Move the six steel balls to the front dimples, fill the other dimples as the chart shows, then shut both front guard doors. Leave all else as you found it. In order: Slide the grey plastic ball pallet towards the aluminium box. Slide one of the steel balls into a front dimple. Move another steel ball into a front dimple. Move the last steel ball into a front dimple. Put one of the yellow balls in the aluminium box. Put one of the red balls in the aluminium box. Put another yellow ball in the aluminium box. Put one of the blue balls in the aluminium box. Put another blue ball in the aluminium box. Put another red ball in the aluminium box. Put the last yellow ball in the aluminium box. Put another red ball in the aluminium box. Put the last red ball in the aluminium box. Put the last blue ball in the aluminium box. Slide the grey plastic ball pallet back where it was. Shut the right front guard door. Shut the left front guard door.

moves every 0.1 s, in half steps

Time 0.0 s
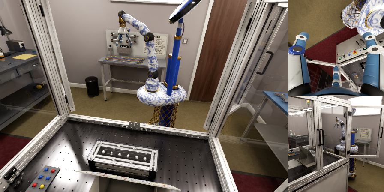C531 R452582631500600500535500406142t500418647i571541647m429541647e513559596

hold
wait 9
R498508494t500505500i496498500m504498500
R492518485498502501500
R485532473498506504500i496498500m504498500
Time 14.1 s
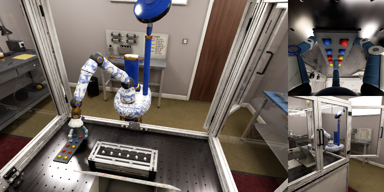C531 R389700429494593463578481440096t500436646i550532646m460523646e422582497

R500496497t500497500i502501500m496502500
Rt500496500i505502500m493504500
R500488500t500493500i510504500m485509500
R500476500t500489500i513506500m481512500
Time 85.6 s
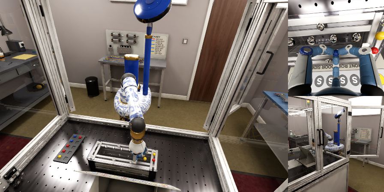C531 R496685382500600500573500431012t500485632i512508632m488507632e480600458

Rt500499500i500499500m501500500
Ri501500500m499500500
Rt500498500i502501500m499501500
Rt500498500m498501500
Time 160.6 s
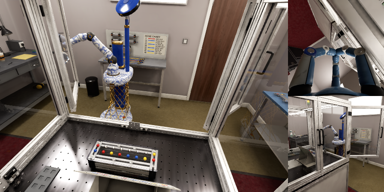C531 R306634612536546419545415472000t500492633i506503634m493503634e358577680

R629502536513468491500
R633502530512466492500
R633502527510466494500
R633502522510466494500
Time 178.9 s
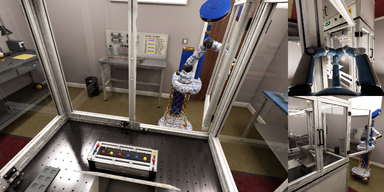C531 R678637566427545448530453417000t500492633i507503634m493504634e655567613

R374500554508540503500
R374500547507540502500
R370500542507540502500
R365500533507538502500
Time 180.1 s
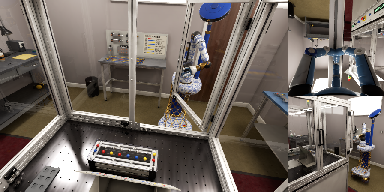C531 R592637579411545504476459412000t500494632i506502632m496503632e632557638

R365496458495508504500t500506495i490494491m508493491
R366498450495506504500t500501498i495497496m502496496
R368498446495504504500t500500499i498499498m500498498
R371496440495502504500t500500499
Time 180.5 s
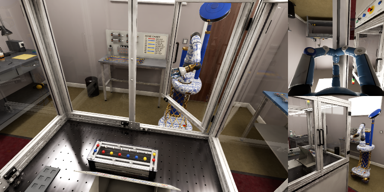C531 R564637570410543509471456415000t500492632i507502633m494503632e628558627

R374496435494498505500m501498498
R377498427495492507500
R379498422495488507500
R385498417492484507500
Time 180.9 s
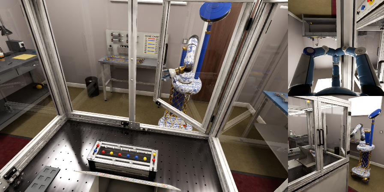C531 R538637556409541506474453416000t500491632i507502632m494503632e620563613

R391496412492482507500
R396496405494480508500
R402498400492478509500
R411498392491474508500
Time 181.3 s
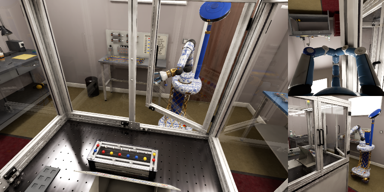C531 R516636536407537493486448416000t500491631i507502632m494503632e610571600

R418498391492474509500
R428498390492474509500
R439498394492476509500
R449498399491474511500m502498498
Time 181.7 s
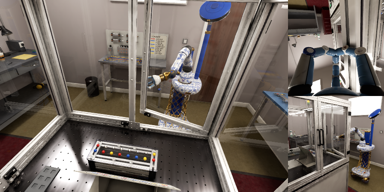C531 R501636513408531477501444417000t500491631i507502632m494503632e601583589

R457498405491474511500
R465500411489474509500
R471498419489476509500m503498498
R477498428492476509500
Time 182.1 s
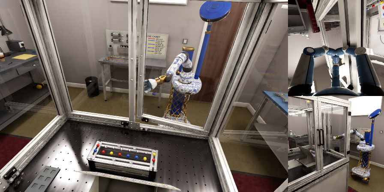C531 R493636494411524461518439423000t500491631i507502632m494503632e594595581

R480500435494478508500
R483500444492482507500
R488498452492484507500
R491498460494486505500
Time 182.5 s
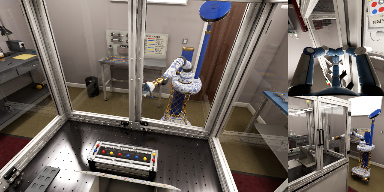C531 R489636483416518449530436429000t500491632i507502632m494503632e589605578

R494498468495488504500
R496498477497492503500
R497498487
R498498494498496501500
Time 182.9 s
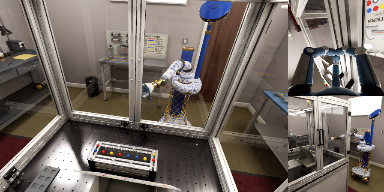C531 R488636478418516444534436432000t500491632i507502632m494503632e587610576

hold
hold
Rm503498498
Rt500501500
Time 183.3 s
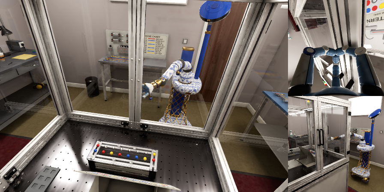C531 R488636477419515443536435433000t500491632i507502632m494503632e587610576

R510498505t500495501i504503500m497501500
R522496513t500485502i515509501m487508501
R542490530t500478502i521513501m480512501
R561488545502502499500t500481501i518511500m482511500
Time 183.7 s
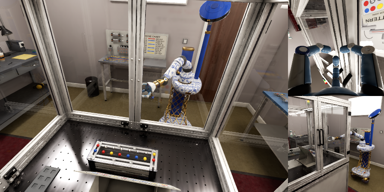C531 R494635482419515443536435433033t500473634i522511633m480511633e590603579

R583484558t500490501
R593482564t500497500i504503500m495503500e546404556
R588484561i501501500
R572486552t500501498
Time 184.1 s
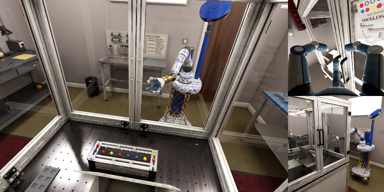C531 R513631494419515443536436432048t500467634i528515633m473516633e599583589

R550492533i499500500
R530494522t500501499
R513498512500500500500t500501500
Ri499500500
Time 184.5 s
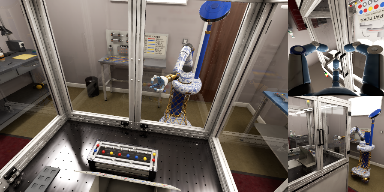C531 R519630499419515443536436432047t500469633i528515633m473516633e604578594

hold
hold
hold
hold
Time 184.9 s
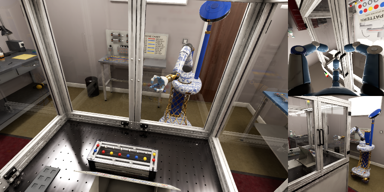C531 R519630498419515443536436432046t500469633i527515633m473516633e604577594

hold
hold
hold
hold
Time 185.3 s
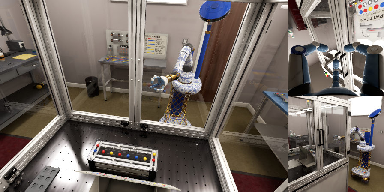C531 R519630498419515443536436432046t500469633i527515633m473516633e604578594

done
